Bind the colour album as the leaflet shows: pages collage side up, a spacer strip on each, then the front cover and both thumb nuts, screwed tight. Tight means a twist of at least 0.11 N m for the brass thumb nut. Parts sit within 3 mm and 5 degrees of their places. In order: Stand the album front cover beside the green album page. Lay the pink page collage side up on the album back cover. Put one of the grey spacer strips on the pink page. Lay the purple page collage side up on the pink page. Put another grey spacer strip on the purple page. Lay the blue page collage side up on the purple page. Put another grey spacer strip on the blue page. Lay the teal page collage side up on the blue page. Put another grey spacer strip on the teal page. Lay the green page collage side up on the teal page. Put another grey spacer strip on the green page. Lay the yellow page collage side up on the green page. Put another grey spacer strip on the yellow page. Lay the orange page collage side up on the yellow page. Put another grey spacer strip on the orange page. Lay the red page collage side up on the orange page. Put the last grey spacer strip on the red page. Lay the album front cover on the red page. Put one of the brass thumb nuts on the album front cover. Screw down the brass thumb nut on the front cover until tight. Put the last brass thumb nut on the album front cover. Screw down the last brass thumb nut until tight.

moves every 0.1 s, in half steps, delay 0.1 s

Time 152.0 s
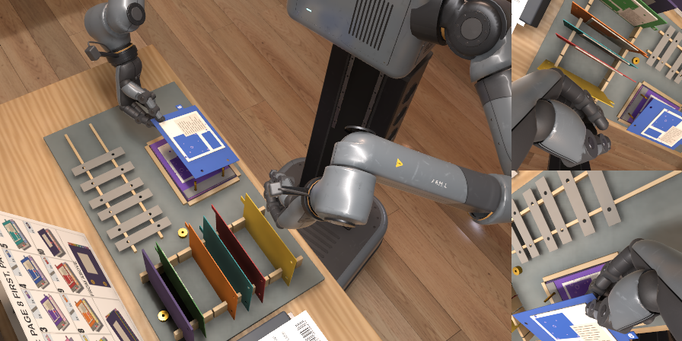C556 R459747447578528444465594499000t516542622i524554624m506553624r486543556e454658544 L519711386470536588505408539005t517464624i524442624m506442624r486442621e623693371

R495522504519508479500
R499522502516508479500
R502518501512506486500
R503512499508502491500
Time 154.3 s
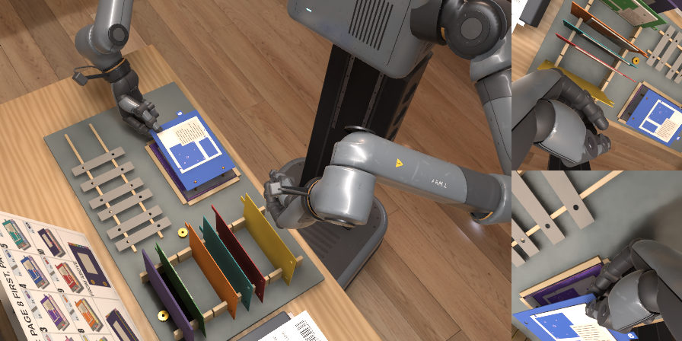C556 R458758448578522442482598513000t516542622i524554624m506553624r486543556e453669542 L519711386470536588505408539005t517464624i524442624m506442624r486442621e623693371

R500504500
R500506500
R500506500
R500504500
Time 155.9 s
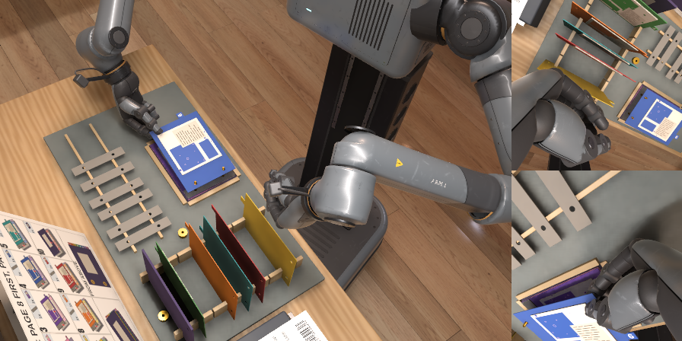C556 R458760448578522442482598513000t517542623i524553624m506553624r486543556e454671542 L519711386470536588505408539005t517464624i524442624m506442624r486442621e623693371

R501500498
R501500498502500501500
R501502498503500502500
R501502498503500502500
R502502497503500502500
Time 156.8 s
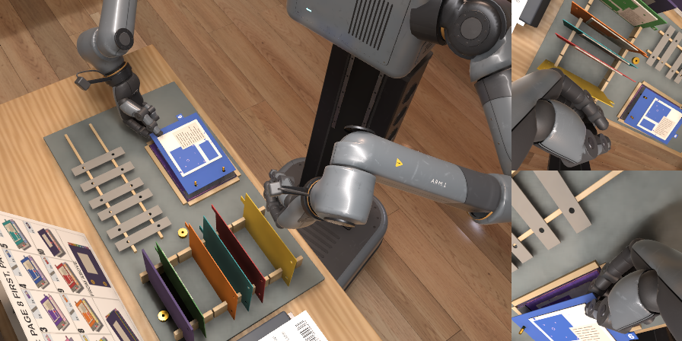C556 R458761448577528443479596518000t517542623i524553624m506553624r486543556e453671541 L519711386470536588505408539005t517464624i524442624m506442624r486442621e623693371

R501502498
hold
hold
hold
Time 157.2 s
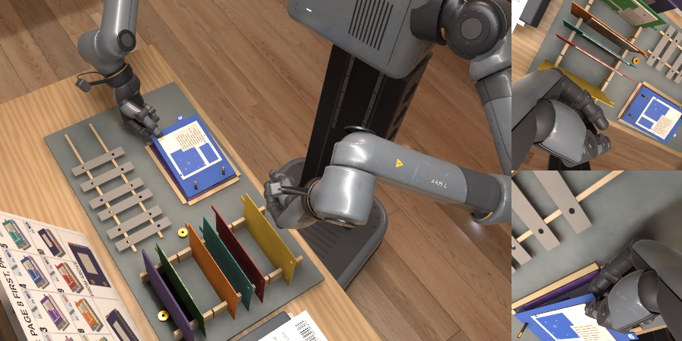C556 R458762447577529443478596519000t517542623i524553624m506553624r486543556e453671541 L519711386470536588505408539005t517464624i524442624m506442624r486442621e623693371

Rt504522490i499486494m500489494
Rt501508497i500495498m500496498
Rt500499500i500501500m500501500
Rt500499500
Rt500499500i500502500m500502500
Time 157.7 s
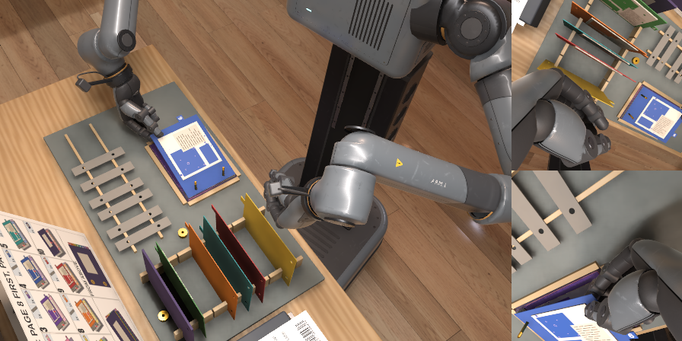C556 R458762447577529443478596519000t517539623i524555625m506555624r486543556e453671541 L519711386470536588505408539005t517464624i524442624m506442624r486442621e623693371

Rt500499500i500502500m500502500
Rt500495500i501506500m500506500r500499502
Rt500493500i501506500m500506500r500499505
Rr500498506
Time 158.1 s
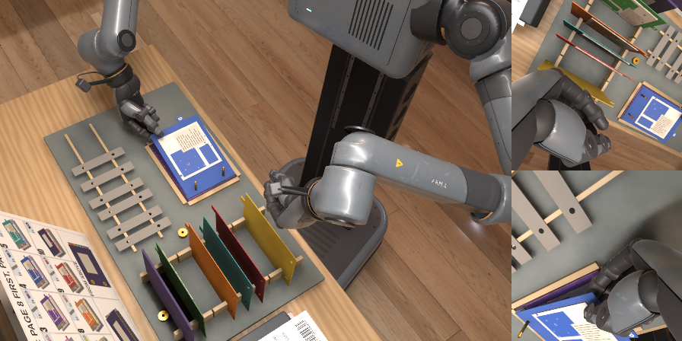C556 R458762447577529443478596519009t516535623i525561625m506560624r487542559e453671541 L519711386470536588505408539005t517464624i524442624m506442624r486442621e623693371

Rr500498506
Rr500499505
Rt500499501
hold
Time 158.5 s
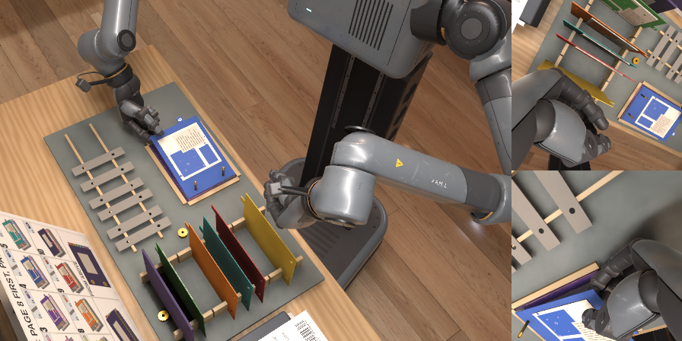C556 R458762447577529443478596519014t516531624i525562625m506562624r487540566e453671541 L519711386470536588505408539005t517464624i524442624m506442624r486442621e623693371

Rr500500501
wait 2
R500500500502500504500
R500500500503500506500
R500500500505500507500
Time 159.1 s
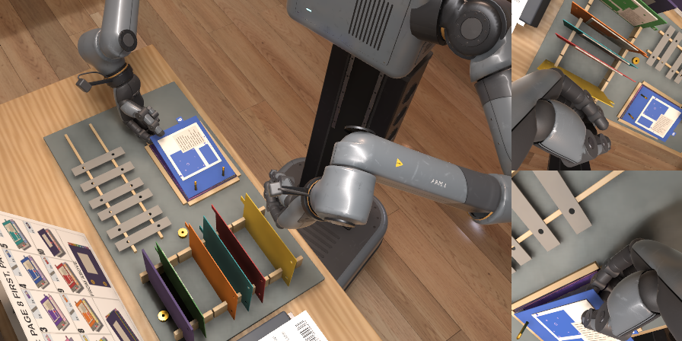C556 R458762447576531443476595520014t516531624i525562625m506562624r487540566e453670541 L519711386470536588505408539005t517464624i524442624m506442624r486442621e623693371

R499500502508500509500
R499500502507500511500
R502500501507500511500
R500500500508500509500
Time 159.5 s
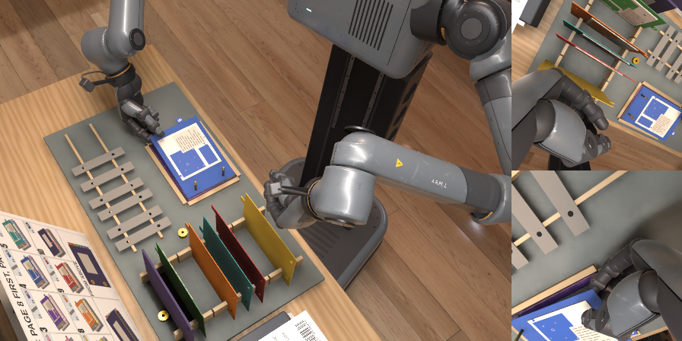C556 R458762448574540445469592525014t516531624i525562625m506562624r487540566e452668540 L519711386470536588505408539005t517464624i524442624m506442624r486442621e623693371

R500500500508500509500
R500502500507500511500
R502502501507500511500
R499502502507500511500
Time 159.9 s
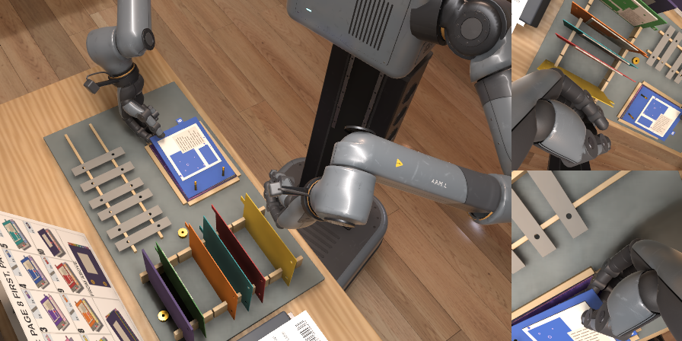C556 R458763448571548448463588530014t516531624i525562625m506562624r487540566e452668540 L519711386470536588505408539005t517464624i524442624m506442624r486442621e623693371

R501500503507500508500
R497500505505500507500
R492500509
R492500514
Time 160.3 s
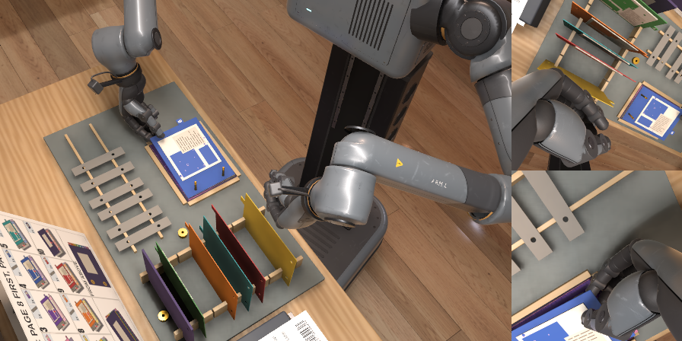C556 R457763449568554450457584534014t516531624i525562625m506562624r487540566e452666540 L519711386470536588505408539005t517464624i524442624m506442624r486442621e623693371

R492500514
R492500514
R489498515
R487492518
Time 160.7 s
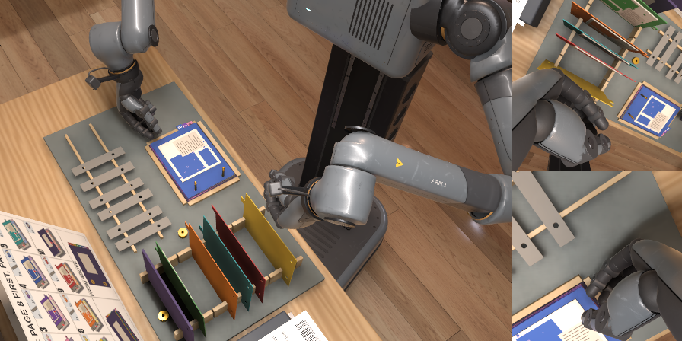C556 R455763452567554450457584534014t516531624i525563625m506562624r487540566e453664541 L519711386470536588505408539005t517464624i524442624m506442624r486442621e623693371

R488486521
R489484519
R492486514
R496492507
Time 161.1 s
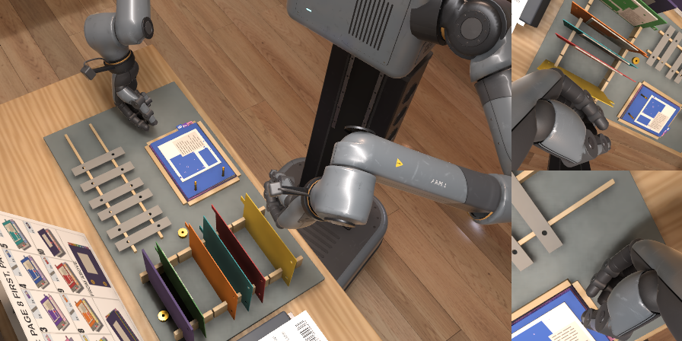C556 R453760456567554450457584534014t516531624i525563625m506562624r487540566e453659542 L519711386470536588505408539005t517464624i524442624m506442624r486442621e623693371

R499496502
hold
hold
R497500498499496502500t501498500i500502500m500502501
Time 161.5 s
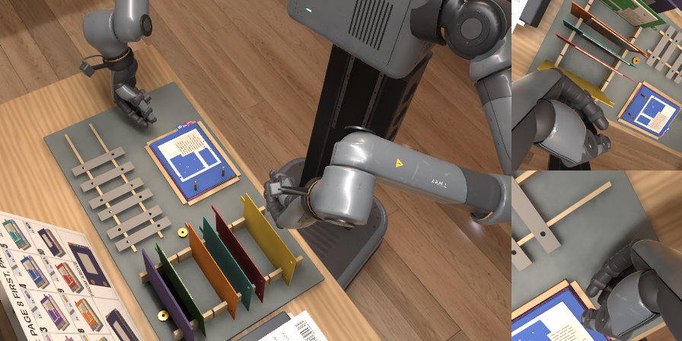C556 R453759456568554450457584534014t516531624i525563625m506562624r487540566e454658543 L519711386470536588505408539005t517464624i524442624m506442624r486442621e623693371

R495498497497490505500
R492496493493482508500m500502500
R490494490491476508500
R488494489490472510500
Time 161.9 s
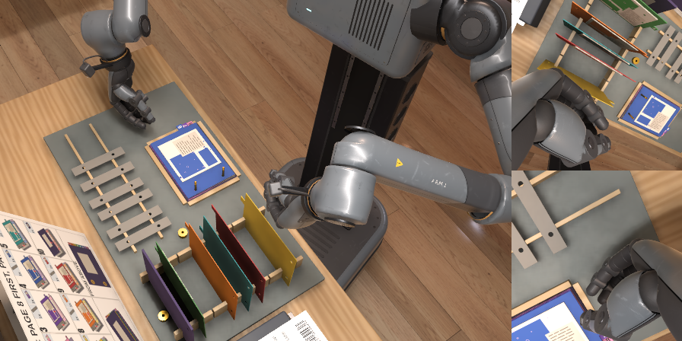C556 R451759455571556456450583524018t517529624i525564625m506564624r487540566e453659542 L519711386470536588505408539005t517464624i524442624m506442624r486442621e623693371

R489492487489470512500
R490492490487470511500
R490492490487470511500
R490492490489470512500
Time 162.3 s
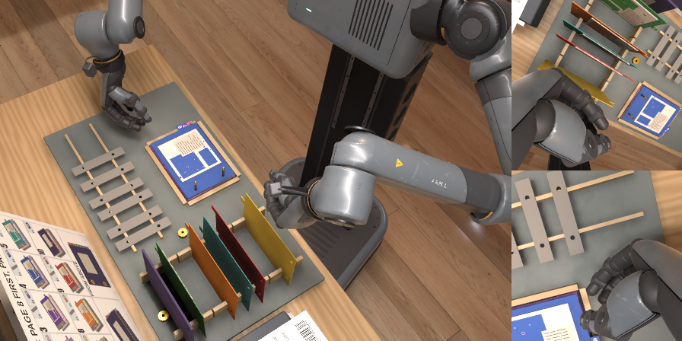C556 R449757453574558466441580507018t517529624i525564625m506564624r487540566e453660542 L519711386470536588505408539005t517464624i524442624m506442624r486442621e623693371

R490492490489470512500
R490492490489470512500
R491492488487470511500
R491492488487470511500
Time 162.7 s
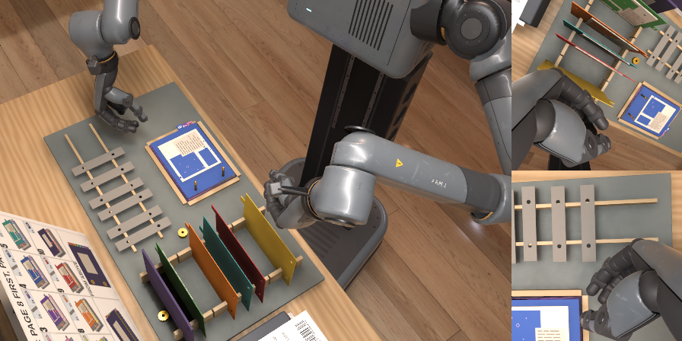C556 R447756451575563480434573482018t517529624i525564625m506564624r487540566e452662541 L519711386470536588505408539005t517464624i524442624m506442624r486442621e623693371

R489492487489470512500
R489492487489470512500
R488492489489470512500
R490490490487470511500
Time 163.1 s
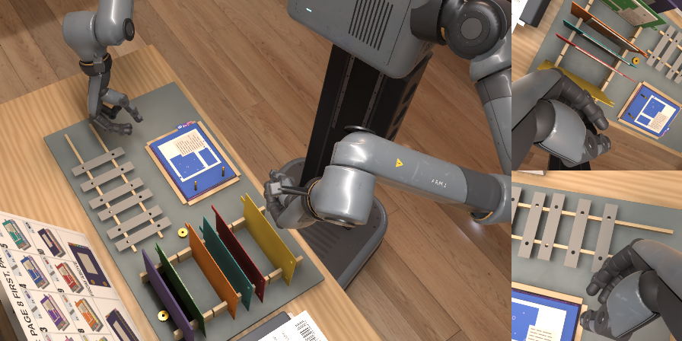C556 R445754449573567490434566464018t517529624i525564625m506564624r487540566e452663540 L519711386470536588505408539005t517464624i524442624m506442624r486442621e623693371

R491490488487470511500
R491492488489472512500
R491492488489472512500
R493492489487470511500
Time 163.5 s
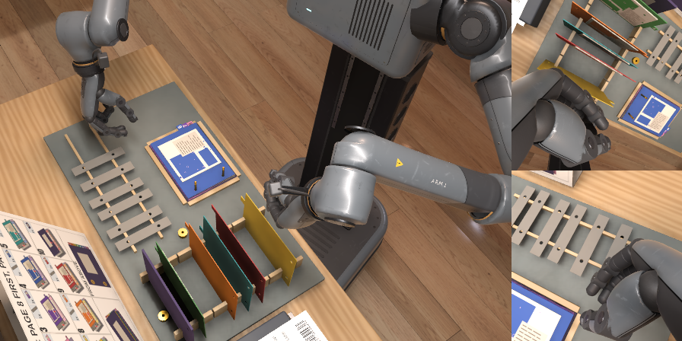C556 R442752447568574500440555442018t517529624i525564625m506564624r487540566e451665539 L519711386470536588505408539005t517464624i524442624m506442624r486442621e623693371

R492492491487470511500
R489494491489470512500
R490496490489470512500
R493498489489470512500
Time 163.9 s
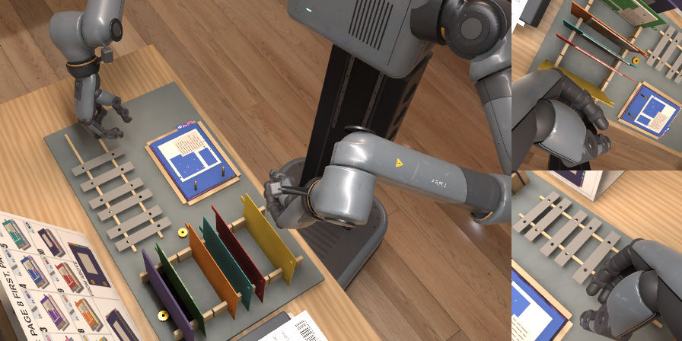C556 R440751445561579507450545426018t517529624i525564625m506564624r487540566e451666538 L519711386470536588505408539005t517464624i524442624m506442624r486442621e623693371

R493502489489470512500
R490506490489470512500
R492510491487470511500
R492510491487470511500
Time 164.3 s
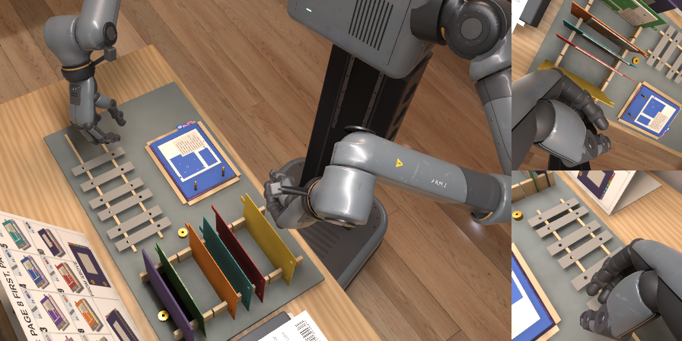C556 R438752443551585513465534413018t517529624i525564625m506564624r487540566e450669536 L519711386470536588505408539005t517464624i524442624m506442624r486442621e623693371

R492508491489470512500
R492508491489470512500
R492508491489470512500
R492508491489470512500
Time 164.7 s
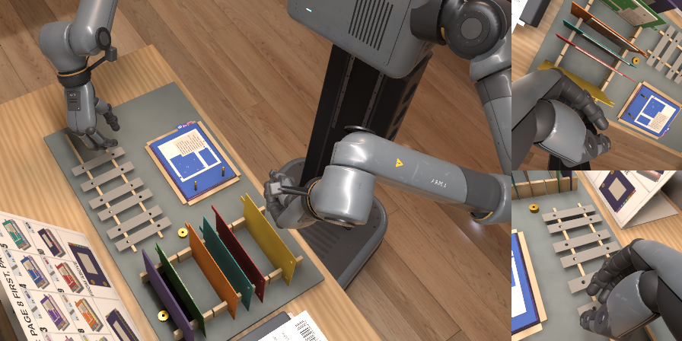C556 R436755441541590515484524404019t517529624i525564625m506564624r487540566e450673534 L519711386470536588505408539005t517464624i524442624m506442624r486442621e623693371

R493508489487470511500
R493508489487470511500e497510489
R492508491489470512500
R491508492489470512500
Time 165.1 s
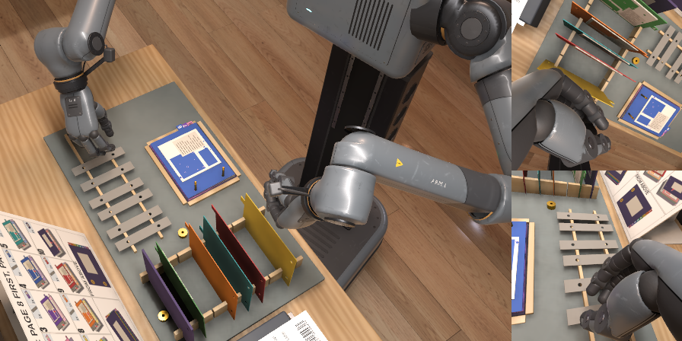C556 R433757439529595515504514401019t517529624i525564625m506564624r487540566e449677532 L519711386470536588505408539005t517464624i524442624m506442624r486442621e623693371

R493506492489470512500
R492506493489470512500
R492508493487470511500
R492508493487470511500
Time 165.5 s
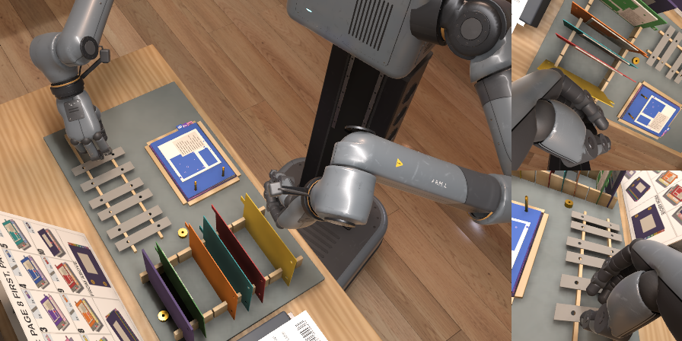C556 R431758437517598512526507404019t517529624i525564625m506564624r487540566e449680530 L519711386470536588505408539005t517464624i524442624m506442624r486442621e623693371

R492508493489470512500
R491508492489470512500
R491510492489470512500
R491510495490474510500
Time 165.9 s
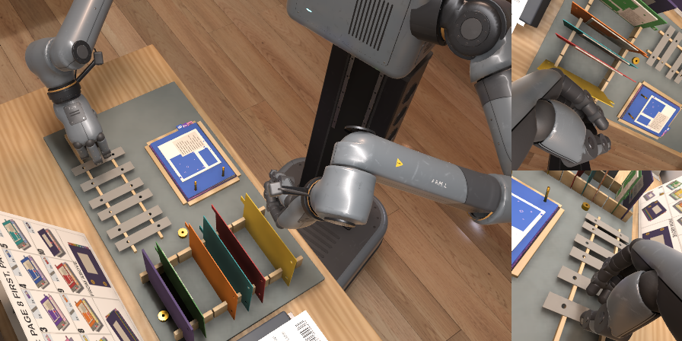C556 R429761435505600504549501413019t517529624i525564625m506564624r487540566e449684527 L519711386470536588505408539005t517464624i524442624m506442624r486442621e623693371

R496510495491478508500
R497514498494486506500
R501516498498494503500
R500516500
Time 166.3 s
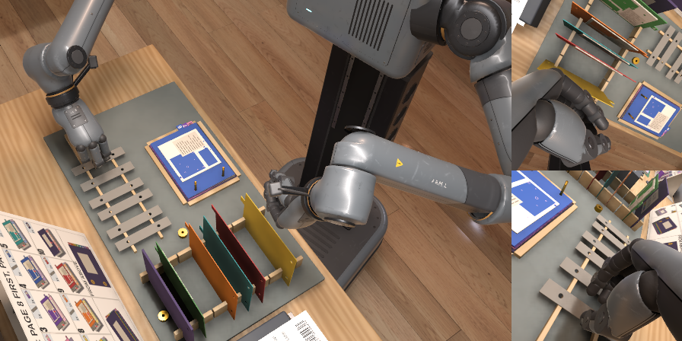C556 R428763434501600500559500419019t517529624i525564625m506564624r487540566e450686525 L519711386470536588505408539005t517464624i524442624m506442624r486442621e623693371

R500516500500500500500
R500516500
R500514500
R500510500
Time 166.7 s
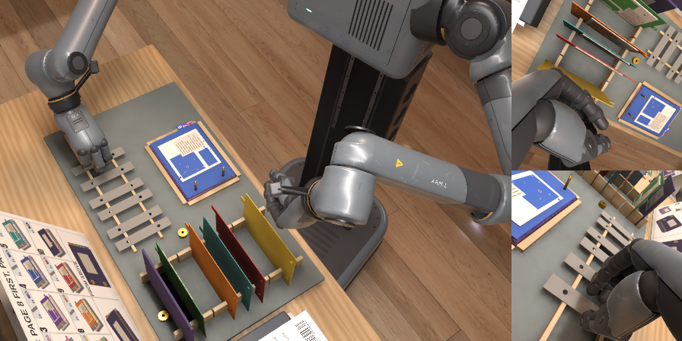C556 R428767434501600500559500419019t517529624i525564625m506564624r487540566e450688524 L519711386470536588505408539005t517464624i524442624m506442624r486442621e623693371

R500506500
R500504500
R500504500
Rt499500499
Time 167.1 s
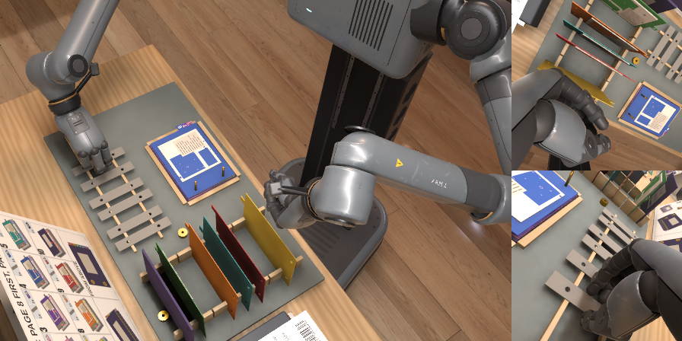C556 R428768434500600500559500419019t517529624i525565625m506564624r487540566e450689524 L519711386470536588505408539005t517464624i524442624m506442624r486442621e623693371

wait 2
Rt500501500i500499500
hold
Rt501503499i500498499m500499499
Rt501509498i500495499m500496499r500500498
Rt501513496i499493498m500494498r500500497
Rt500506498i500496499m500497499r500500497
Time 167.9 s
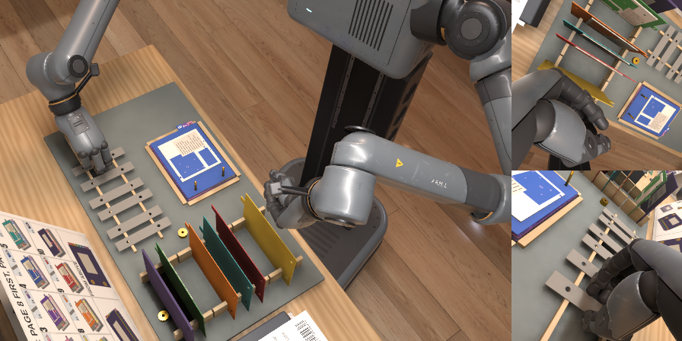C556 R428768434500600500559500419016t517531623i525563624m506563624r487540565e450689524 L519711386470536588505408539005t517464624i524442624m506442624r486442621e623693371

Rt500502500i500498500m500499500r500500497
Rt500500501i500499500r500501498
hold
Rt500501500i500498499m500499500
Rm500498500
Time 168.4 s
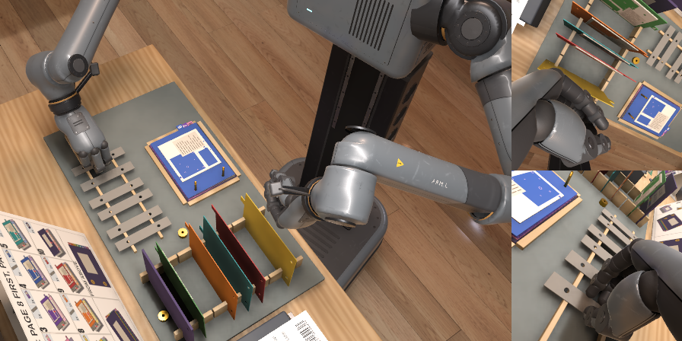C556 R428768434500600500559500419008t517535622i525560624m506561624r487541562e450689524 L519711386470536588505408539005t517464624i524442624m506442624r486442621e623693371

Ri500498500
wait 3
R499504502
hold
R499502502
hold
hold
R499500502
R499498502
R497496501
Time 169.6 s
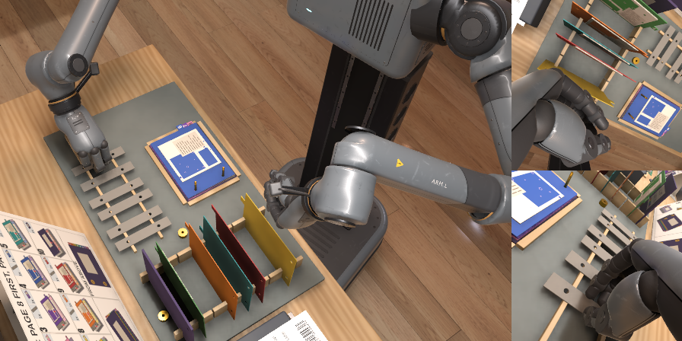C556 R428767434500600500559500419008t517535622i525560624m506560624r487541562e450689524 L519711386470536588505408539005t517464624i524442624m506442624r486442621e623693371

R498494499t501503499
R500494500t501505499i500498499m500498499
R500494500t501505499i500497499m500497499r500500499
R500496500t501506499
